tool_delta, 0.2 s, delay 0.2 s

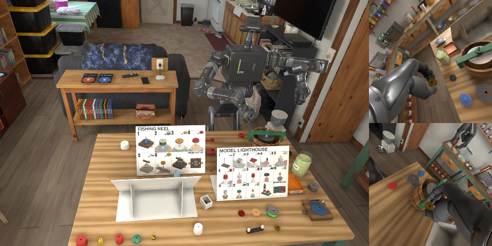R 445 899 1303, 2 100 -2, 96 -1 29, 18, tips 15 29 124, 24 60 125, 6 63 126, -10 43 56, -22 42 51. L 795 808 1419, 1 100 -2, -20 2 98, 19, tips 16 -28 124, 23 -63 126, 6 -62 125, -10 -43 56, -22 -42 51. Base. Camera 1161, 3 58 81, 100 -6 0

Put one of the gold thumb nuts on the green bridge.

R481542519499502467485t500515496i499495498m499491496r500499500l500500500 L500500500500500500485t501488497i499507498m500505498r500500500l501500500 B500500500
